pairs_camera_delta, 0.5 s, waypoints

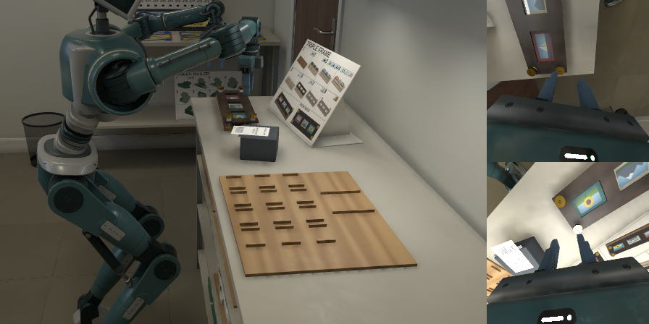R 16 -244 2013, -2 92 39, 25 -38 89, 35. L -109 -378 2323, -2 92 39, -98 -9 15, 39. Base. Camera 1513, 3 -92 -39

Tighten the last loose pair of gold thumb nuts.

R: position x=-55 y=+14 z=-54 rotation rx=-0.1 ry=+0.0 rz=+0.2 grip=+35 | L: position x=-64 y=+10 z=-48 rotation rx=-0.1 ry=+0.1 rz=+0.2 grip=+31 | base forward=+0 left=+0 turn_left=+0.0
